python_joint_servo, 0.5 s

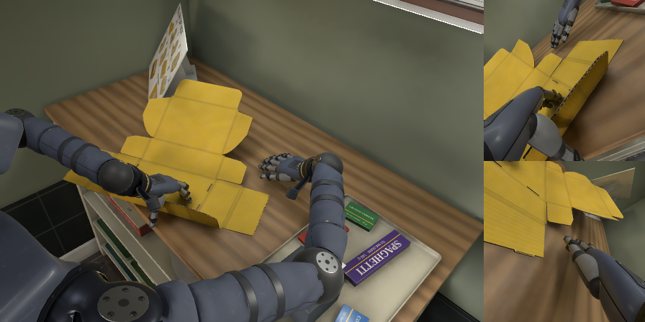R joints 70 39 -70 57 107 -56 -68, 691 -248 875, 23 3 -97, 36 93 11, 29, tips 56 104 74, 27 144 97, 4 153 102, -18 144 97, -40 123 85. L joints 78 25 -93 122 38 -83 82, 453 -10 894, 4 -1 -100, -95 31 -4, 96, tips 15 12 123, 21 -105 124, 4 -106 125, -12 -107 122, -28 -105 102. Torso joints 656. Base. Camera -72 -450 1653, 69 31 -66, 44 -90 3
right.servo_j([1.223, 0.688, -1.217, 1.001, 1.859, -0.974, -1.181])
right.gripper.move(0.029)
right.move_thumb(0.056, 0.104, 0.074)
right.move_index(0.027, 0.144, 0.097)
right.move_middle(0.004, 0.153, 0.102)
right.move_ring(-0.018, 0.144, 0.097)
right.move_little(-0.040, 0.123, 0.085)
left.servo_j([1.364, 0.441, -1.617, 2.125, 0.662, -1.441, 1.429])
left.gripper.move(0.096)
left.move_thumb(0.015, 0.012, 0.123)
left.move_index(0.021, -0.105, 0.124)
left.move_middle(0.004, -0.106, 0.125)
left.move_ring(-0.012, -0.107, 0.122)
left.move_little(-0.028, -0.105, 0.102)
torso.move(0.656)
base.move(0.000, 0.000, 0.000)

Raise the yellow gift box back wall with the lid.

right.servo_j([1.241, 0.440, -1.142, 0.640, 1.889, -0.978, -1.459])
right.move_thumb(0.057, 0.104, 0.073)
right.move_index(0.027, 0.143, 0.096)
right.move_ring(-0.018, 0.144, 0.098)
right.move_little(-0.040, 0.122, 0.085)
left.servo_j([1.355, 0.437, -1.619, 2.084, 0.714, -1.417, 1.398])
left.move_thumb(0.015, 0.013, 0.123)
left.move_index(0.021, -0.106, 0.124)
left.move_middle(0.005, -0.105, 0.127)
left.move_little(-0.028, -0.104, 0.103)
